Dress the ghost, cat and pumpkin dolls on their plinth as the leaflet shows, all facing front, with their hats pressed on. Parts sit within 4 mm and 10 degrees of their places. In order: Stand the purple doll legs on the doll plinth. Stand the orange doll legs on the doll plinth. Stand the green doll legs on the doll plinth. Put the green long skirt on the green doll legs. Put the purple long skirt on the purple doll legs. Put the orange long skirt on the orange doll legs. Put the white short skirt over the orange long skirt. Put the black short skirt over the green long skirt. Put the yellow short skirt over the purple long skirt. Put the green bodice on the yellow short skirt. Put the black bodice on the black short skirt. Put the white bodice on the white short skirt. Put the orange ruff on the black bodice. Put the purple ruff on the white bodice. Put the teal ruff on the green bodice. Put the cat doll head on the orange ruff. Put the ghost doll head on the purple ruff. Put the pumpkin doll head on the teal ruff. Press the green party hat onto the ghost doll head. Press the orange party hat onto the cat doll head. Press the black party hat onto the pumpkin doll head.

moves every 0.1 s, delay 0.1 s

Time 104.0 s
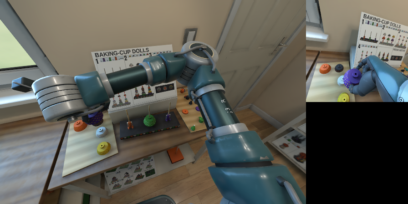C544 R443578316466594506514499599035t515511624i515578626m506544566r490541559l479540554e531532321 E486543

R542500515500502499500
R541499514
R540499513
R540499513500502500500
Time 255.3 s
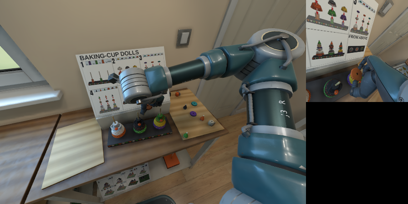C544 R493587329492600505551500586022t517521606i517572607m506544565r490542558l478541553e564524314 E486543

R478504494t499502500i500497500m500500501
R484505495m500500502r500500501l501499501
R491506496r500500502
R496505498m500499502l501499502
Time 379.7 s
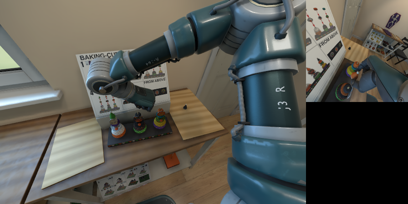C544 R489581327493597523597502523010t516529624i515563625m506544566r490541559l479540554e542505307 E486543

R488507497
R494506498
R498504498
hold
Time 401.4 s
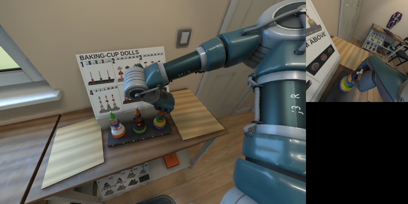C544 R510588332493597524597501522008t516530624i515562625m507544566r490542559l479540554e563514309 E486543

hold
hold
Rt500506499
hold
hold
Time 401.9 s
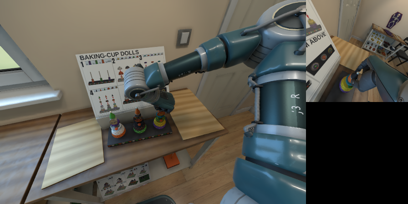C544 R510588332493597524597501522009t516529624i515562625m507544566r490542559l479540554e563514309 E486543

hold
R499500499
hold
R499501500
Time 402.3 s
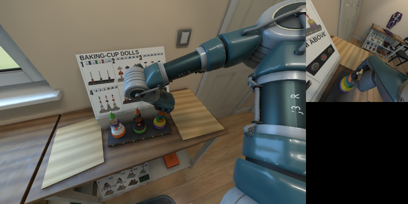C544 R510588332493597524597501522009t516529624i515562625m507544566r490542559l479540554e563514309 E486543

hold
hold
R499500499t499507499
hold
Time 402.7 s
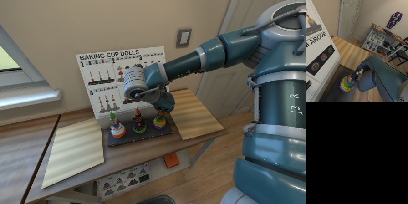C544 R509588332493597524597501522009t516529624i515562625m507544566r490542559l479540554e563514309 E486543

hold
hold
hold
R499501499t500511497i501491498
R499502499t501517494i502485495l500501499
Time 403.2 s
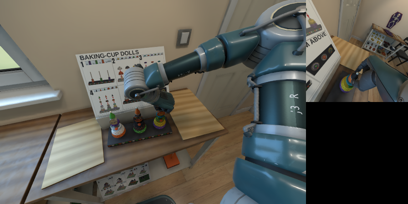C544 R509588332493597524597501522009t515529625i515562625m507544566r490542559l479540554e563514309 E486543

R500502498t501518494i503484495m500501498r499501498l500501498
R500503498
R500504499m500501498
R500505499r500501499l500500499
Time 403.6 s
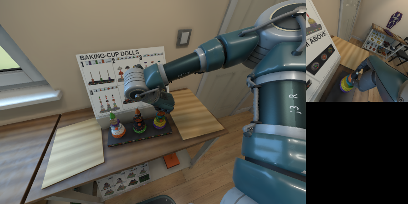C544 R509589332493597524597501522008t516530624i516561625m507545564r490543557l478541552e563514310 E486543

R500506499m500500499
R500506500
R500506500
hold
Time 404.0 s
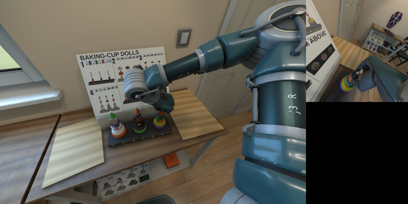C544 R509589332493597525597501522008t516530624i516561625m507545563r490543556l478541551e563514310 E486543

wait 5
Rt500513496i501488496r500500499
Rt500510497i500491497m500500499
R500503499t500508498i500493498
R499501499t501507498i501495499m499500500
R499499499t500507499i500496500m500500502r500499501l501500501
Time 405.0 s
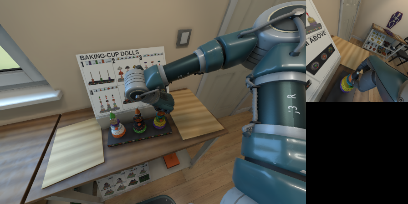C544 R509590332493597524597501522009t515529624i515561625m507545562r490543556l478541551e563515310 E486543

R499498499t500506499i500497499m500499503r500499502l501500502
R500497499t500505499m500499503r500499503l501499502
R500497499m500500503r500499503l500499502
R500496499m500500503l500499502
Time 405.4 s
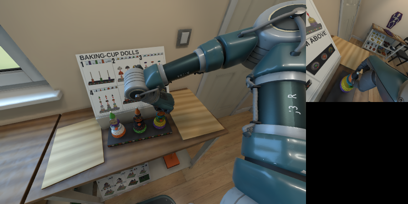C544 R509589332493597524597501522009t515529624i515562625m507544565r490542558l479541553e563514310 E486543

R499495499t501505499i500497500r500500502
Rm500500502
Rt501505499r500500501l501500501
hold
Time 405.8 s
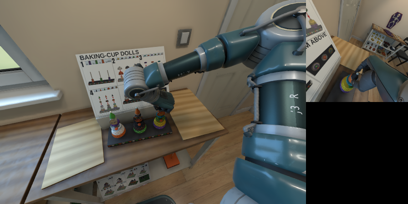C544 R509588332493597524597501522010t515528625i515563626m507544568r490542561l478540555e563514309 E486543

R500499498m500500501r500499501
Rl500500501
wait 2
Rt500502500i500499500
Rt499500500i500500501
Rt500499500i500501500
Rt500499500i500502500
Rt500498500
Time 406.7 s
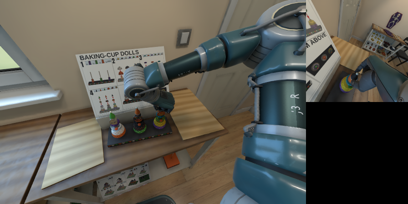C544 R509588332493597524597501522012t515527625i515563626m507544569r490541562l479540556e563514309 E486543

Rt500497500i499503500
Rt500494499i500508499m500500502r500500502l500500501
Rt500496499i500507499l500500502
Rt500499500m499500502r500500502
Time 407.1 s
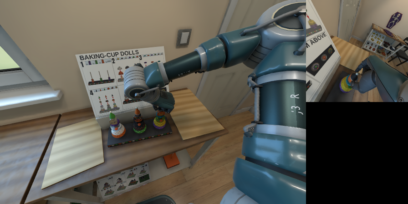C544 R509588332493597524597501522019t515522624i515569626m507544571r490540563l479540557e563514309 E486543

Ri500501500m499500502r500500502
Rr500500502l500500501
Rm500500502
Rl500499501
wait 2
R499494499
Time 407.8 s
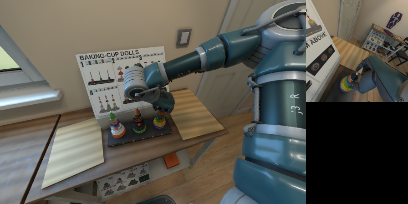C544 R509588332493597524597501522021t515522625i515572626m506544574r490540566l478539559e563514309 E486543

R499487499i500499500e502492494
R499475499e500479485
R497467498500499499500t500498500i500502500e500475482
R493466491497496499500t500496500i500504500e499478482
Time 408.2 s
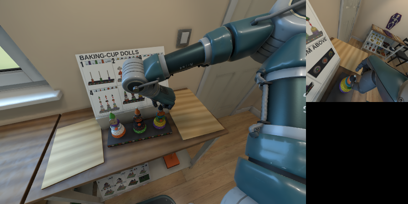C544 R509580332493597524597501522021t515522625i515572626m506544574r490540566l478539559e563509306 E486543

R489471484493492499500t500498500i500501500e496478482
R487481478490490499500t500494500i499505500e495483487
R485491474489488498500t500498500i499501500e494492495
R484496473488487498500t500494500i500506500e492494496
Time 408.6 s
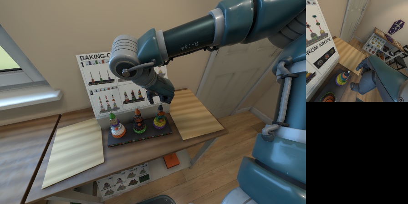C544 R505570325493599513594503534028t515517625i515576626m506544574r490540566l478539559e562500299 E486543

R484495472488487498500t500499500i500501500e489488491
R482495470488487497500t500494500i500506500e485488492
R480496469488486496500t500499500i500501500
R481497470489487496500t500494500i500506500
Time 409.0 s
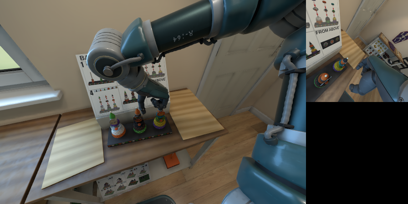C544 R498569312496600494586506551034t515513625i515581626m506544574r490540566l478539559e557496296 E486543

R483498471490489496500t500498500i500502500
R485498474492491496500t500493500i500507500
R487498478493492497500t500496500i500503500e484493495
R489499482494493498500t500492500i500507500e487493494
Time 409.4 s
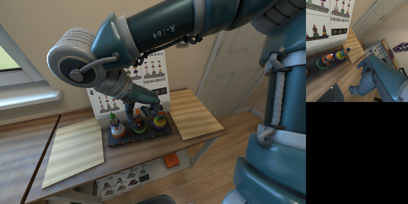C544 R491567300504598481577509563042t514508625i515586626m506544574r490540566l478539559e549495297 E486543

R491500485495494498500t500496500i500504500e489497498
R494501490497496499500t500492500i500508500
R496501494498498499500t500488499i500511499
R498500496t501486498i501513498
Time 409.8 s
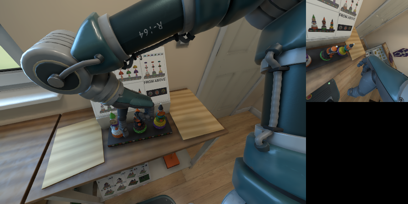C544 R489568295508597475573511568055t514499625i515595626m506544574r490540566l478539559e544493295 E486543

Rt501491498
hold
hold
hold
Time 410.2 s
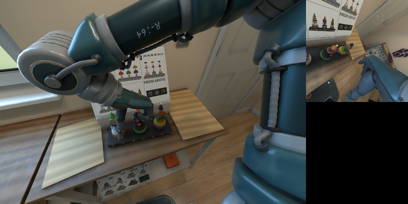C544 R488568294509596474572511568072t515488623i516606624m506544574r490540566l478539559e543493295 E486543

hold
hold
hold
hold
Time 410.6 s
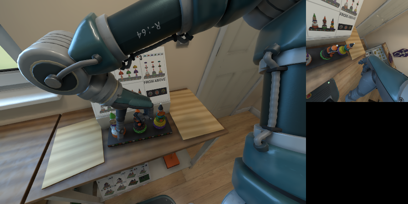C544 R488568294509596474572511568072t515488623i516606624m506544574r490540566l478539559e543493295 E486543

hold
hold
hold
hold
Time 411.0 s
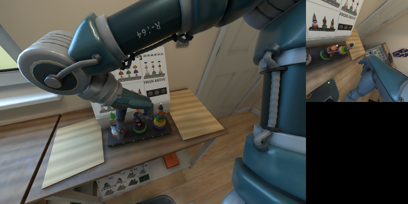C544 R488568294509596474572511568072t515488623i516606624m506544574r490540566l478539559e543493295 E486543

done
